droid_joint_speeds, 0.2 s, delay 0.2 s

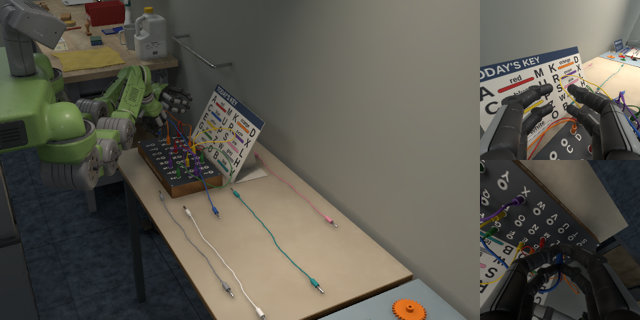R joints -58 69 4 37 29 -108 -43, 483 399 167, 27 24 -93, -69 72 -1, 0, tips 18 -6 145, 18 5 145, -18 7 146, -18 -10 147. L joints 48 28 56 16 112 -117 48, 626 446 220, 68 -67 -30, -70 -71 0, 21, tips 18 19 147, 18 -19 146, -18 -19 147, -18 19 146. Torso joints 626. Base. Camera -61 -1358 1051, 40 78 -49, 89 -45 1

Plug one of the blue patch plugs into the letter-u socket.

[0.00, -0.01, 0.01, 0.01, -0.01, 0.01, -0.01, 1.00, 0.000, 0.000, 0.000, 0.000, 0.000, 0.000, 0.000, 0.000, 0.000, 0.000, 0.000, 0.000, 0.00, 0.00, 0.00, 0.00, 0.00, 0.00, 0.00, 0.83, 0.000, 0.000, 0.000, 0.000, 0.000, 0.000, 0.000, 0.000, 0.000, 0.000, 0.000, 0.000, 0.000, 0.000, 0.000, 0.00]
